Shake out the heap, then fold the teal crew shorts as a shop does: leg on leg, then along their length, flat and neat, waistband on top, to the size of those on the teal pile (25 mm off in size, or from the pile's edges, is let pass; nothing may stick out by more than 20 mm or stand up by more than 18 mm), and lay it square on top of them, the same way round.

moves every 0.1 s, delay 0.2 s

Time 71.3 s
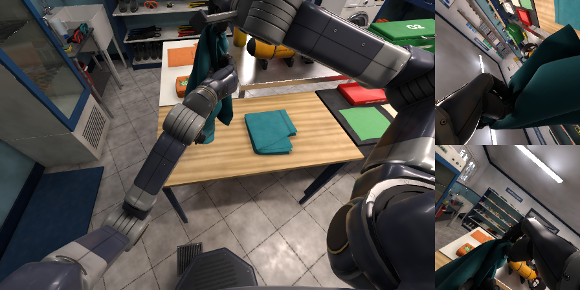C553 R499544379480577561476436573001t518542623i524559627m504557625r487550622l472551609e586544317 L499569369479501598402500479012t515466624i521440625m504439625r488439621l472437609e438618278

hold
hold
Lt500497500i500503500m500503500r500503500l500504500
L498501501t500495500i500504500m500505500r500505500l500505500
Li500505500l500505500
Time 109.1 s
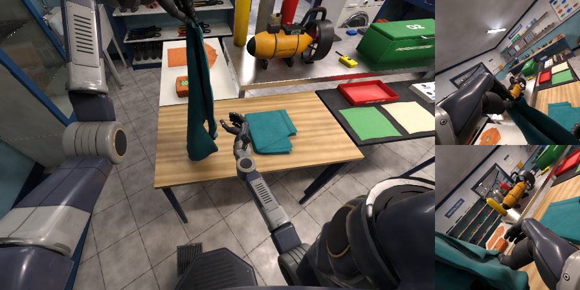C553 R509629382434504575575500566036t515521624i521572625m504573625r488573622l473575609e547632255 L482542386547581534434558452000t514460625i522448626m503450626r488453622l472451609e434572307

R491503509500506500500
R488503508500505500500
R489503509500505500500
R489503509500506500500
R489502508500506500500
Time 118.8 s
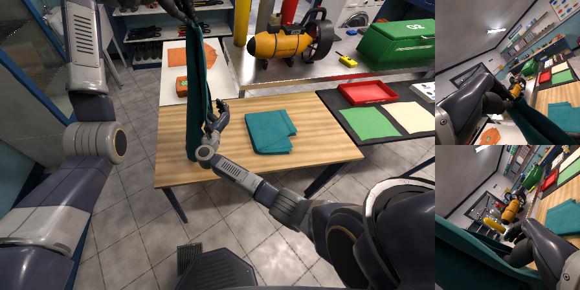C553 R494618391460491591592500540035t515522624i521571625m504572625r488572622l473574609e546624289 L482542386547581534434558452000t514460625i522448626m503450626r488453622l472451609e434572307

R497502499498502499500t499498502m500493501r500495500l500495500e506502495
R497502499498502499500t500502501i500496501m500496501r500495500l500495500
R497502499498501499500t500507500i500496500m500493500r500495500l500495500
R496503499498501499500t500505500i500495500m500495500r500495500l500495500
R496502499498501499500t500505500i500493500m500494500r500495500l500495500
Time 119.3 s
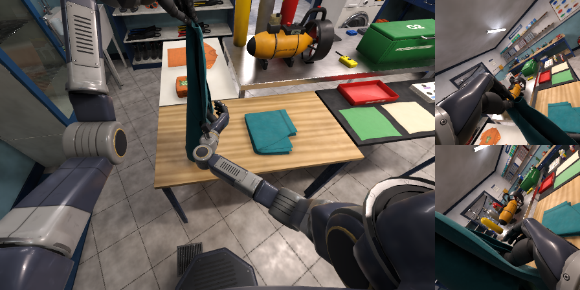C553 R494618390462495593593500538022t515528625i521564625m504565625r488563622l472565609e545624289 L482542386547581534434558452000t514460625i522448626m503450626r488453622l472451609e434572307

R496502499498501499500t500505500i500495500m500495500r500495500l500495500
R497502499498501500500t500505500i500494500m500495500r500494500l500495500
R498502500498501500500t500505500i500493500m500494500r500494500l500495500
Rt500505500m500495500r500494500l500494500
Rt500506500i500493499m500494500r500494500l500494500
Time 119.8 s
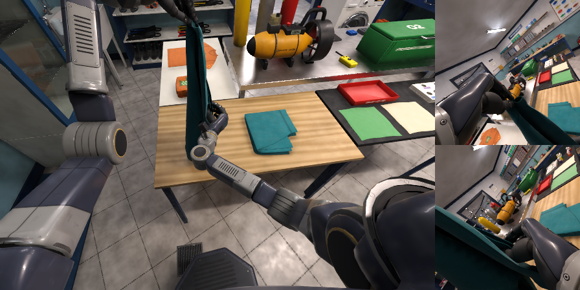C553 R493619389464499593593500536005t515536625i521556626m504557626r488555622l472557609e544624289 L482542386547581534434558452000t514460625i522448626m503450626r488453622l472451609e434572307

Rt500508499i500493498m500494499l501495500
Rt500508499m500494499
Rt501516495i499490497m500496498
Rt503528489i498485494m501493496
Rt505537482i497479490m501490494
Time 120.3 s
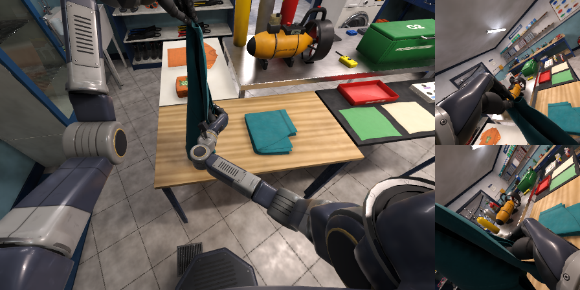C553 R493619388465500594594500535000t514537626i522551626m504551627r487547622l473549609e544624289 L482542386547581534434558452000t514460625i522448626m503450626r488453622l472451609e434572307

hold
hold
hold
hold
hold
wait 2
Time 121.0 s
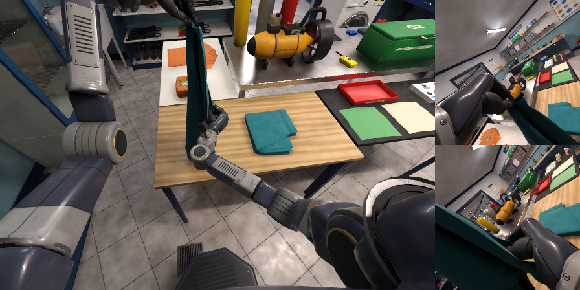C553 R493619388465500594594500535000t514540625i521551626m504551626r487547622l473549609e544624289 L482542386547581534434558452000t514460625i522448626m503450626r488453622l472451609e434572307

Re503506488
Re498509481
R497502501e495509478
Re494509477
Re494508478
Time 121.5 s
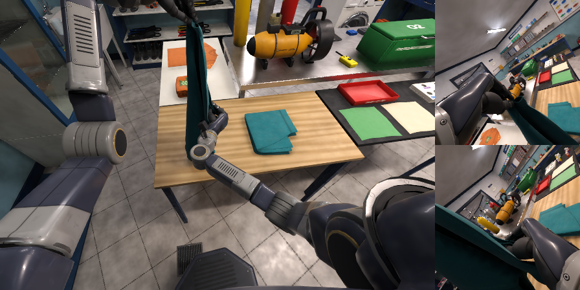C553 R493619389465500594594500535000t514540625i521551626m504551626r487547622l473549609e543625287 L482542386547581534434558452000t514460625i522448626m503450626r488453622l472451609e434572307

Re494507479
Re494506480
Re494505481
Re495505482
Re495504483
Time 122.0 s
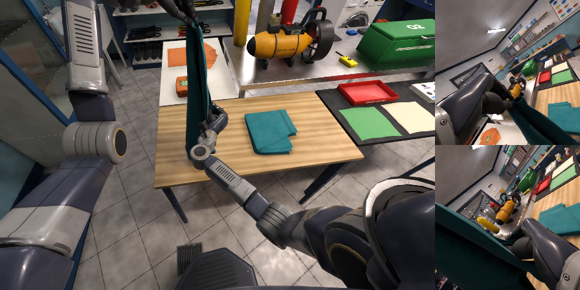C553 R493619389465500594594500535000t514540625i521551626m504551626r487547622l473549609e536628280 L482542386547581534434558452000t514460625i522448626m503450626r488453622l472451609e434572307

Re495504483
Re495503484
Re495502485
Re495502485
Re494502485
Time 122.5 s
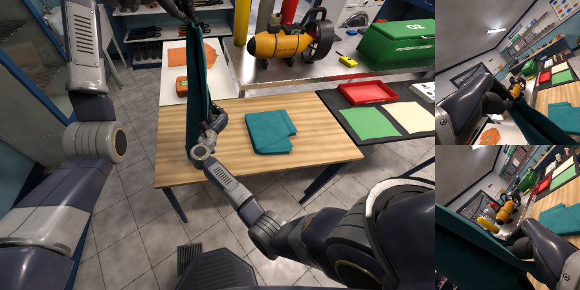C553 R493619389465500594594500535000t514540625i521551626m504551626r487547622l473549609e530628274 L482542386547581534434558452000t514460625i522448626m503450626r488453622l472451609e434572307

Re494502486
Re495501487
Re494500487
Re493500486
Re493500487
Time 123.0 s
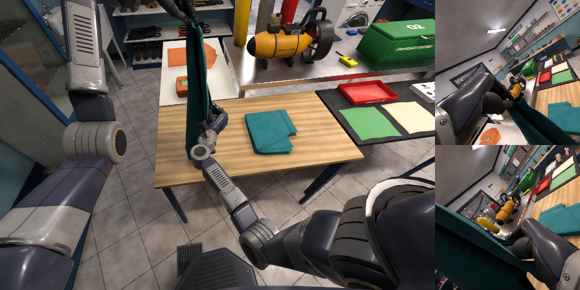C553 R493619389465500594594500535000t514540625i521551626m504551626r487547622l473549609e524628269 L482542386547581534434558452000t514460625i522448626m503450626r488453622l472451609e434572307

Re493499487
Re492498487
Re492498488
R501502502500498498500
R505501503501497496500 L497502501
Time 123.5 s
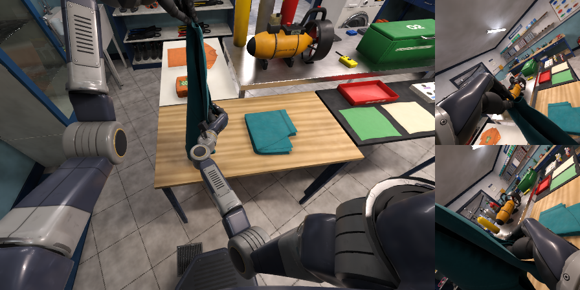C553 R493619389465500594594500535000t514540625i521551626m504551626r487547622l473549609e516626264 L483542386547581534434558452000t514460625i522448626m503450626r488453622l472451609e434572307

R510500505502496494500 L496502501500501500500
R512499506502495492500 L495502501500502500500
R514498506502494491500 L495503501500502500500
R514497506502493491500 L494503501500502499500
R514497507503493491500 L494503501500502499500
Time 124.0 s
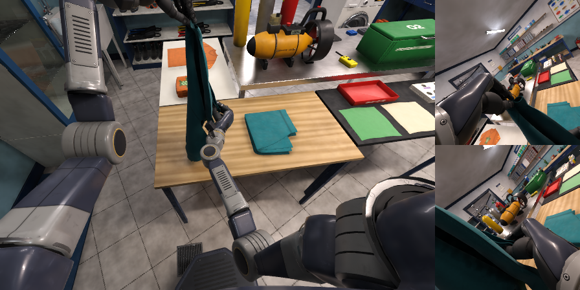C553 R498618390458502591590489542000t514540625i521551626m504551626r487547622l473549609e519627263 L482543386548581534433558453000t514460625i522448626m503450626r488453622l472451609e434572307

R513496507503494491500 L494503500500502500500
R513496507503494491500 L494504500500502500500
R512496508503493490500 L494504500500502499500
R512495508502493490500 L494504500500502499500
R511494507502493491500 L494504500500502500500
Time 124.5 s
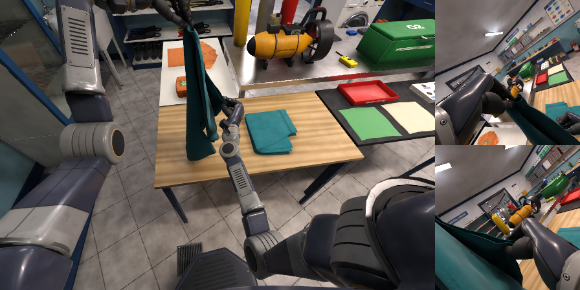C553 R506615393447505585581472552000t514540625i521551626m504551626r487547622l473549609e526629263 L480544385550581532432559456000t514460625i522448626m503450626r488453622l472451609e433573307

R509494506503494491500 L494503500500502500500
R508493506503494491500 L495503500500502500500
R506492506502494492500 L496503499500502500500
R504493506502495493500 L496503498
R502493506502495494500 L495503497500501499500
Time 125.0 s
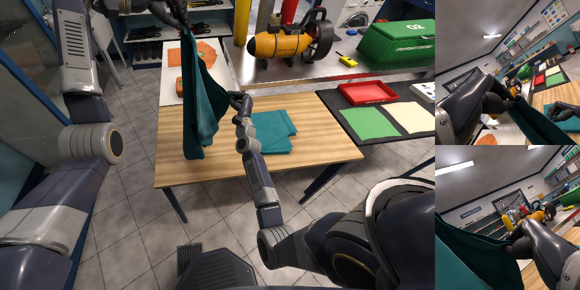C553 R512611396438512578567456560000t514540625i522551626m504551626r487547622l473549609e535630267 L478545384551580530431559459000t514460625i522448626m503450626r488453622l472451609e432573307

R502493507501495494500 L495503496500502499500
R503492509502495493500 L495503495500502500500
R504491510502495492500 L495503494500502500500
R506491511502495491500 L496503493500502499500
R505490511502494490500 L496504492500503499500
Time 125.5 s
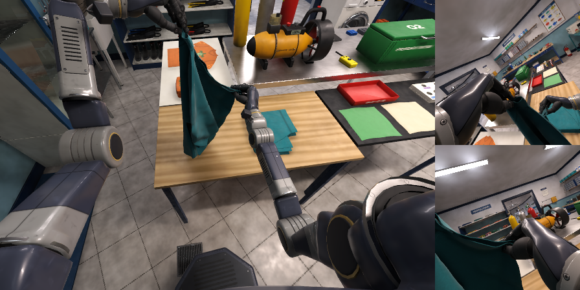C553 R516607399433517573556447564000t514540625i522551626m504551626r487547622l473549609e549629274 L476546382552580529430560461000t514460625i522448626m503450626r488453622l472451609e431575306

R505490510502493490500e548481516 L495504490500503500500
R504489510502493490500e546478516 L495504490500502500500
R501488509503493491500e545474516 L495504490500502500500
R499488508503493491500 L495505490500503499500
R498488507502493490500 L495505490500503499500
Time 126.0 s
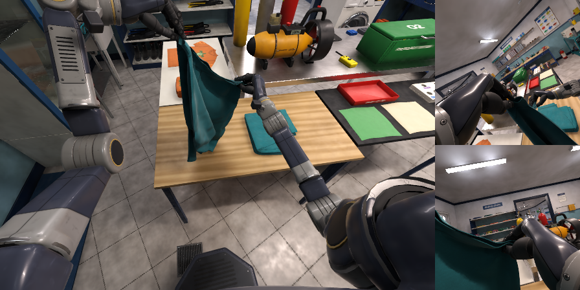C553 R520600404429527565536435567000t514541625i522551626m504551626r487547622l473549609e569621284 L475548375554580527429561464000t514460625i522448626m503450626r488453622l472451609e430579305

R496487506502493490500 L495505489500503500500
R496486505503494490500 L495505488500503500500
R496486505503493491500 L495505488500503499500
R496486505502493491500 L495506487500502499500
R496486504502493490500 L495507486500503500500
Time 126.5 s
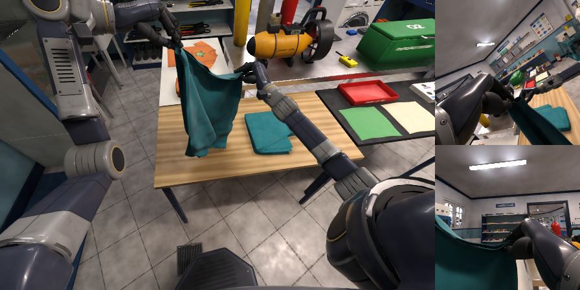C553 R519593407427537557515427567000t514541625i522551626m504551626r487547622l473549609e586606294 L473550368556579525428561469000t514460625i522448626m503450626r488453622l472451609e429584303

R495485504503493490500 L495506486500503500500
R494485504503494490500 L496506486499503499500
R493485503502494490500 L497507486499503499500
R493486503502493491500e511465506 L497507487500503500500
R494486504503493491500e508468505 L497507487500502500500
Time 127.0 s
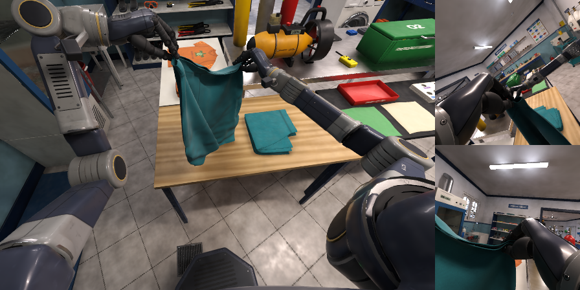C553 R518586408428547551495423564000t514541625i522551626m504551626r487547622l473549609e595585303 L472553360558578522427562472000t514460625i522448626m503450626r488453622l472451609e428590300

R494486504503493490500e507468503 L499507488500502499500
R493486503502493490500 L500507489500503499500
R493487503502493491500 L500507489500503500500
R492487503502494491500 L500508489500503500500
R490488503503494490500 L501509490500503499500
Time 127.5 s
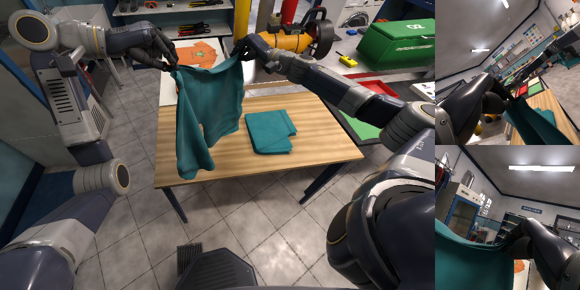C553 R515577409432559543471424558000t514541625i522552626m504551626r487547622l473549609e596566309 L472556352560578519426563476000t514460625i522448626m503450626r488453622l472451609e429595297

R489488503503493490500 L501509490500503499500
R488488502502493490500 L500509490500503500500
R487488502502493490500 L500509491500503500500
R487488502503493491500 L501509491500503499500
R487489502502494492500 L501509492500503499500
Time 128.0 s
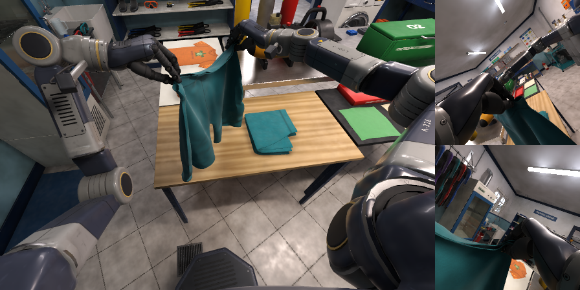C553 R511571409438568538452428550000t514541625i522552626m504551626r487547622l473549609e591550314 L473560346561577517425563480000t514460625i522448626m503450626r488453622l472451609e430600294

R488491501502495492500 L500508493500503500500
R490493501502496493500 L500507495
R493496502501497496500 L500505497
R496498502 L499503499500501499500
R498500502500500499500
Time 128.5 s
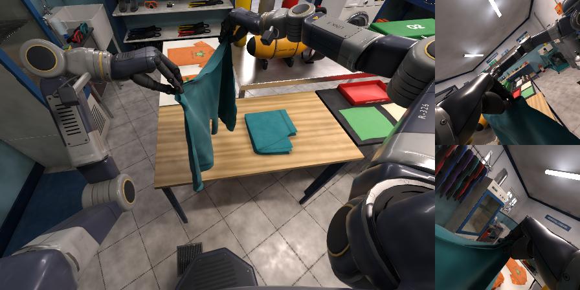C553 R505565410445576535436435541000t514541625i522552626m504551626r487547622l473549609e584540317 L475564341562577514425564484000t514460625i522448626m503450626r488453622l472451609e431604291

L498502501499500500500
hold
R499502501
hold
L498501502
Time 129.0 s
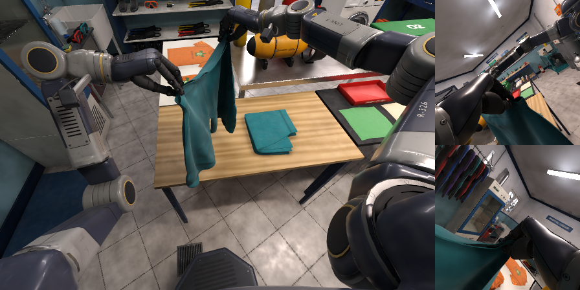C553 R504564410446577534435436540000t514541625i522552626m504551626r487547622l473549609e582539318 L475564340563577513425564484000t514460625i522448626m503450626r488453622l472451609e431605291

hold
hold
hold
hold
hold
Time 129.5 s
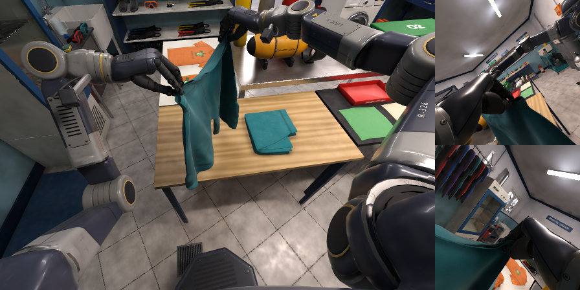C553 R505565409446577534435436541000t514541625i522552626m504551626r487547622l473549609e583539318 L475564340563577513425564484000t514460625i522448626m503450626r488453622l472451609e431605291

hold
hold
hold
hold
hold
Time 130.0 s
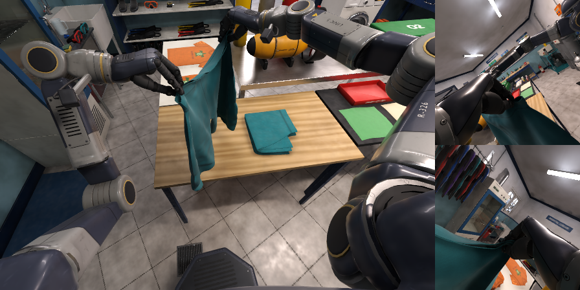C553 R505565409446577534435436541000t514541625i522552626m504551626r487547622l473549609e583539318 L475564340563577513425564484000t514460625i522448626m503450626r488453622l472451609e431604291

hold
hold
hold
hold
hold
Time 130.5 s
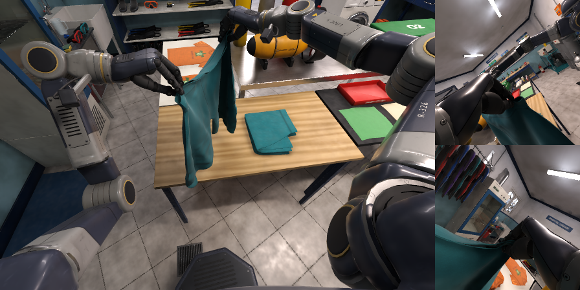C553 R505565409446577534435436541000t514541625i522552626m504551626r487547622l473549609e583539318 L475564340563577513425564484000t514460625i522448626m503450626r488453622l472451609e431605291

hold
hold
hold
hold
hold
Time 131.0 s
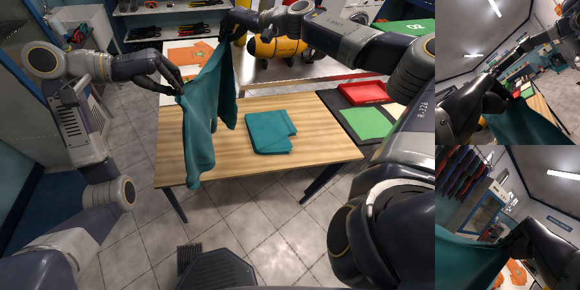C553 R505565409446577534435436541000t514541625i522552626m504551626r487547622l473549609e583539318 L475564340563577513425564484000t514460625i522448626m503450626r488453622l472451609e431605291

hold
hold
hold
hold
hold
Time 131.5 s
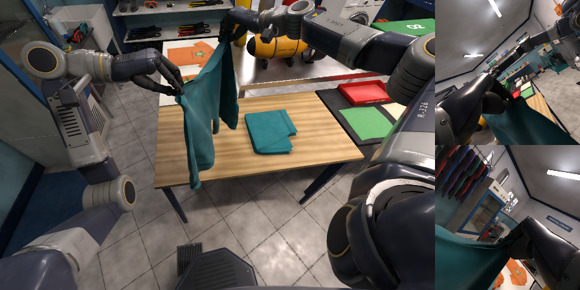C553 R505565409446577534435436541000t514541625i522552626m504551626r487547622l473549609e583539318 L475564340563577513425564484000t514460625i522448626m503450626r488453622l472451609e431605291

hold
hold
hold
hold
hold
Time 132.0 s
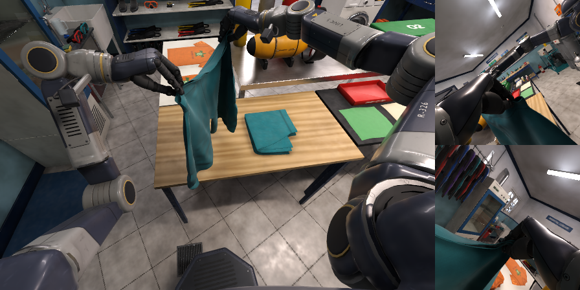C553 R505565409446577534435436541000t514541625i522552626m504551626r487547622l473549609e583539318 L475564340563577513425564484000t514460625i522448626m503450626r488453622l472451609e431605291

hold
hold
hold
hold
hold
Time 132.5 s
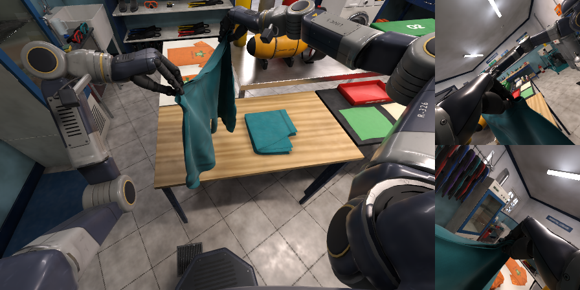C553 R505565409446577534435436541000t514541625i522552626m504551626r487547622l473549609e583539318 L475564340563577513425564484000t514460625i522448626m503450626r488453622l472451609e431605291

hold
hold
hold
hold
hold
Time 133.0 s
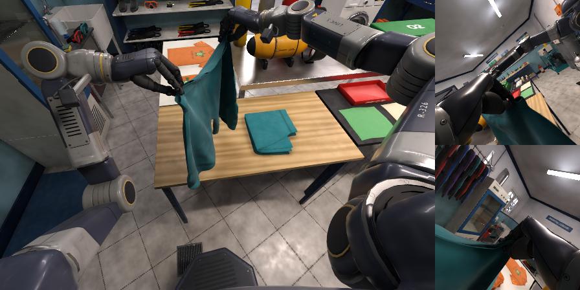C553 R505565409446577534435436541000t514541625i522552626m504551626r487547622l473549609e583539318 L475564340563577513425564484000t514460625i522448626m503450626r488453622l472451609e431605291

hold
hold
hold
hold
hold
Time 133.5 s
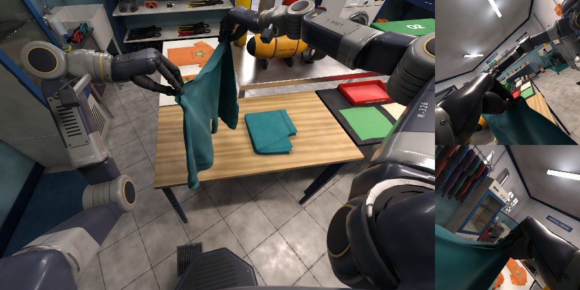C553 R505565409446577534435436541000t514541625i522552626m504551626r487547622l473549609e583539318 L475564340563577513425564484000t514460625i522448626m503450626r488453622l472451609e431605291

hold
hold
hold
hold
hold
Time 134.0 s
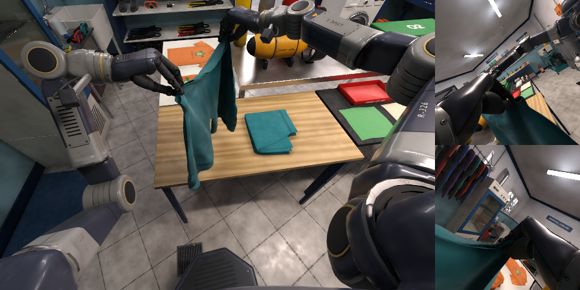C553 R505565409446577534435436541000t514541625i522552626m504551626r487547622l473549609e583539318 L475564340563577513425564484000t514460625i522448626m503450626r488453622l472451609e431605291

hold
hold
hold
hold
hold
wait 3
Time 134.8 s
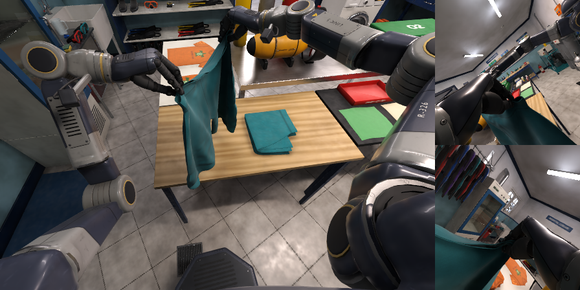C553 R505565409446577534435436541000t514541625i522552626m504551626r487547622l473549609e583539318 L475564340563577513425564484000t514460625i522448626m503450626r488453622l472451609e431605291

hold
hold
hold
hold
hold
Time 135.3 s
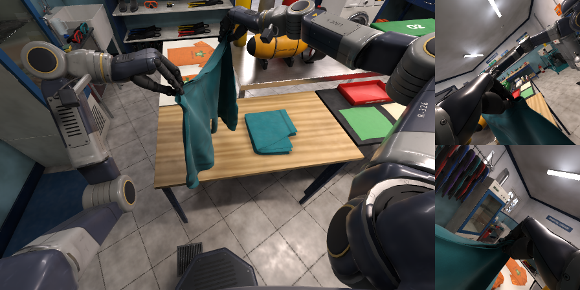C553 R505565409446577534435436541000t514541625i522552626m504551626r487547622l473549609e583539318 L475564340563577513425564484000t514460625i522448626m503450626r488453622l472451609e431605291

hold
hold
hold
hold
hold
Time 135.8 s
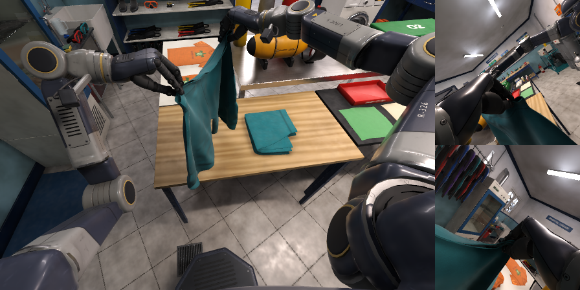C553 R505565409446577534435436541000t514541625i522552626m504551626r487547622l473549609e583539318 L475564340563577513425564484000t514460625i522448626m503450626r488453622l472451609e431605291

hold
hold
hold
hold
hold
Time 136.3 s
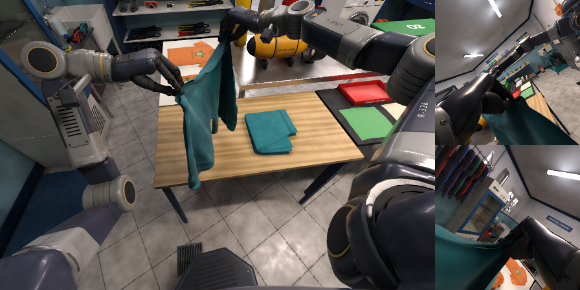C553 R505565409446577534435436541000t514541625i522552626m504551626r487547622l473549609e583539318 L475564340563577513425564484000t514460625i522448626m503450626r488453622l472451609e431605291

hold
hold
hold
hold
hold
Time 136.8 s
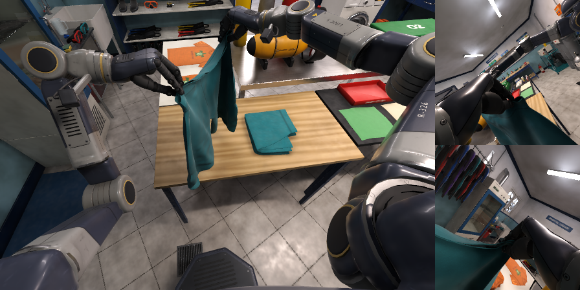C553 R505565409446577534435436541000t514541625i522552626m504551626r487547622l473549609e583539318 L475564340563577513425564484000t514460625i522448626m503450626r488453622l472451609e431605291

hold
L497501498
L496501496
L495501495
L495501495
L495501495
L496502495
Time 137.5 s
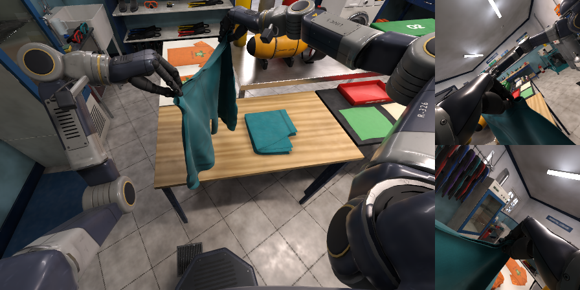C553 R505565409446577534435436541000t514541625i522552626m504551626r487547622l473549609e583539318 L474564339563577514425564484000t514460625i522448626m503450626r488453622l472451609e431605290

hold
hold
hold
hold
hold
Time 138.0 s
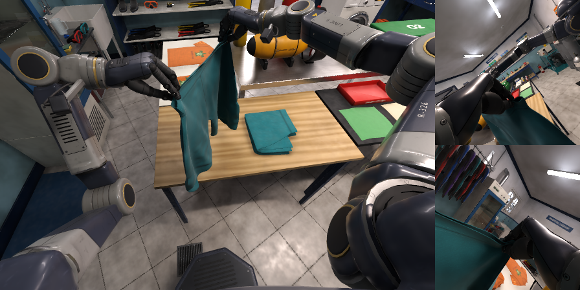C553 R505565409446577534435436540000t514541625i522552626m504551626r487547622l473549609e583539318 L473564336563577514425564484000t514460625i522448626m503450626r488453622l472451609e430606290

hold
hold
hold
hold
hold
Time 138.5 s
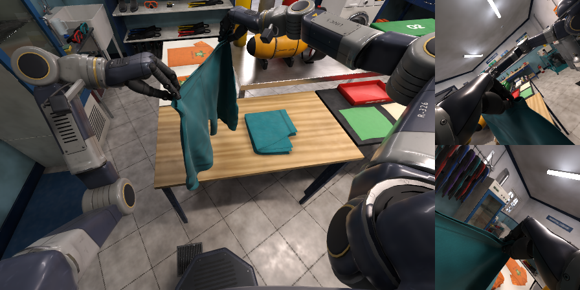C553 R505565409446577534435436541000t514541625i522552626m504551626r487547622l473549609e583539318 L473564336563577513425564484000t514460625i522448626m503450626r488453622l472451609e430606290

hold
hold
hold
hold
hold
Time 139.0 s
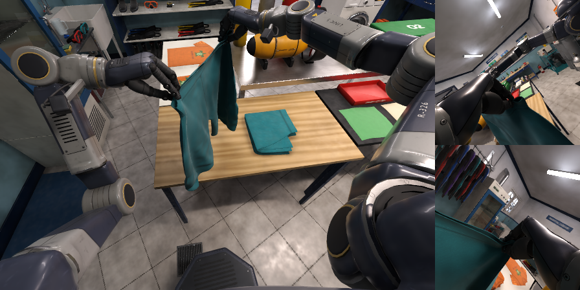C553 R505565409446577534435436541000t514541625i522552626m504551626r487547622l473549609e583539318 L473564336563577513425564484000t514460625i522448626m503450626r488453622l472451609e430606290

hold
hold
hold
hold
hold
hold
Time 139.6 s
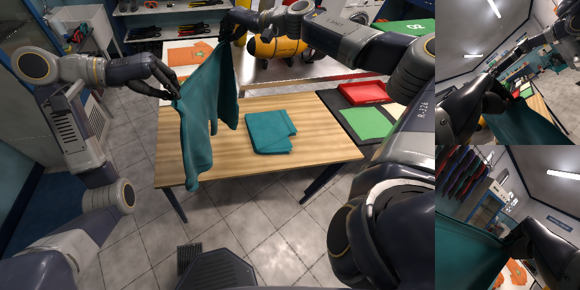C553 R505565409446577534435436541000t514541625i522552626m504551626r487547622l473549609e583539318 L473564336563577513425564484000t514460625i522448626m503450626r488453622l472451609e430606290

hold
hold
hold
hold
hold
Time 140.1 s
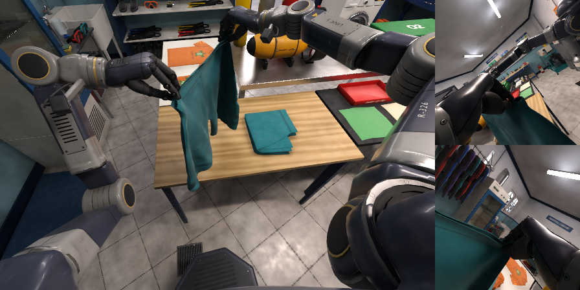C553 R505565409446577534435436541000t514541625i522552626m504551626r487547622l473549609e583539318 L473564336563577513425564484000t514460625i522448626m503450626r488453622l472451609e430606290

R498511502 L497510501
R495513503 L494512502e498507493
R476477511 L476476511e474479511
R456433520e463469510 L455434519e458443531
R450424520e455469510 L449426519e465432532
R469457511 L468457511
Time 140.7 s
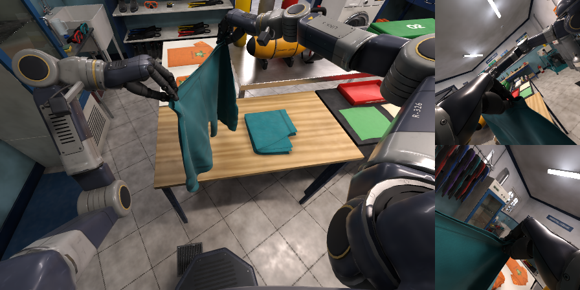C553 R501563411445576534435436541000t514541625i522552626m504551626r488547622l473549609e578538320 L469562338563577513425564484000t514460625i522448626m503450626r488453622l472451609e424604290

R498499502 L496497501e497497500
R531547493 L528544491e493540475
R552579486 L549577484e501565457
R545573485 L544572484e514558460
R520537492 L520537491
